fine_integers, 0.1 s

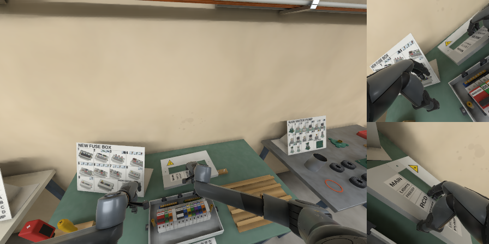R 551 -175 917, 5 0 -100, 100 1 5, 69, tips 17 5 124, 28 90 125, 6 90 125, -17 92 121. L 437 119 1023, 0 0 -100, -100 3 0, 70, tips 17 -4 124, 28 -90 125, 6 -90 125, -16 -90 121. Base. Head -14 34. Camera 137 -22 1617, 80 -20 -56, -25 -97 0
55070,-17493,91711,21878,22038,489,6921,1663,457,12381,2754,9042,12515,560,9012,12462,-1659,9155,12082,43716,11892,102255,-21849,22555,38,6985,1685,-357,12400,2751,-8996,12469,560,-8987,12455,-1646,-9023,12144,0,0,0,-2505,5991

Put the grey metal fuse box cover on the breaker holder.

55077,-17502,91918,21824,21981,579,5472,1899,4473,11755,2557,6777,12415,560,7793,12278,-1662,8537,12098,43667,11919,102275,-21847,22552,28,7003,1693,-322,12398,2747,-9023,12463,560,-8965,12457,-1671,-9001,12145,3,0,1,-2507,5981
